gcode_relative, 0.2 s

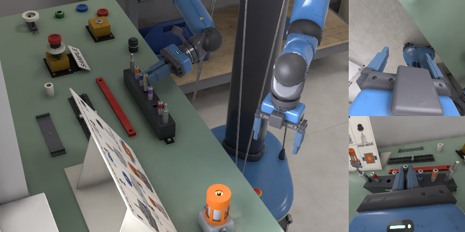R 424 -134 951, 85 -46 -26, -48 -88 1, 11. L 520 299 981, 0 0 -100, 0 -100 0, 94. Base. Camera 1588 572 1980, -67 -35 -65, -49 87 2

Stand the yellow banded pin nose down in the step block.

T1 G91 G1 X0.2 Y0.0 Z-1.5 A0.0 B0.0 C0.0 S0.1
